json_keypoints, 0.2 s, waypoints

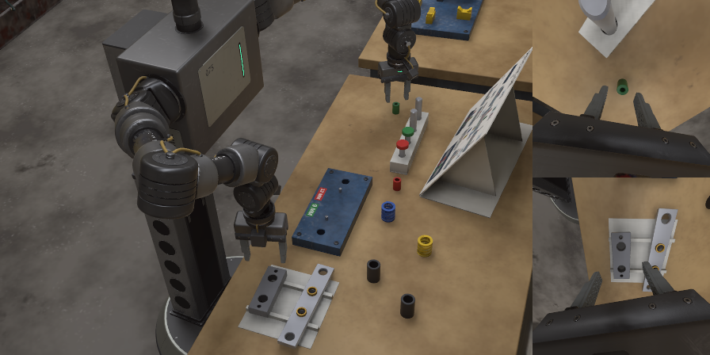R 377 -301 141, -1 0 -100, 95 32 -1, 72. L 406 492 60, 0 0 -100, -82 -57 0, 46. Base. Camera 967 -1171 1304, -41 63 -66, 88 47 -10
{"right": {"points": [377.3, -300.9, 260.9, 333.0, -315.6, 141.1, 420.1, -286.1, 140.6]}, "left": {"points": [406.6, 492.2, 179.9, 379.1, 473.2, 60.0, 433.5, 511.0, 59.8]}, "base": [0.0, 0.0, 0.000]}

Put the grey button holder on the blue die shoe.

{"right": {"points": [379.0, -312.0, 188.7, 333.2, -317.4, 68.8, 424.5, -306.3, 68.6]}, "left": {"points": [405.8, 492.2, 180.2, 378.6, 472.9, 60.2, 432.8, 511.1, 60.1]}, "base": [-0.1, 0.0, 0.000]}
